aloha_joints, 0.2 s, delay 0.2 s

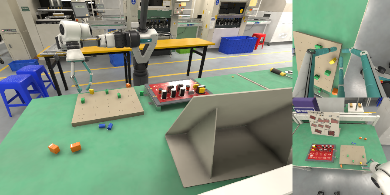R joints 118 85 -77 116 90 -95 -129, 600 -494 22, 26 -1 -97, -91 34 -25, 25, tips 0 -24 199, 7 4 199, -21 12 199. Torso joints 111. Base. Camera 1366 -376 398, -81 26 -53, 30 95 0
[2.053, 1.491, -1.352, 2.031, 1.579, -1.650, -2.258, 0.14, 0.000, -0.024, 0.199, 0.007, 0.004, 0.199, -0.021, 0.012, 0.199, 0.111, 0.000, 0.000, 0.000]

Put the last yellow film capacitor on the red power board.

[2.068, 1.458, -1.312, 1.995, 1.609, -1.715, -1.863, 0.18, 0.000, -0.022, 0.199, 0.019, 0.011, 0.200, -0.020, 0.011, 0.199, 0.111, 0.000, 0.000, 0.000]
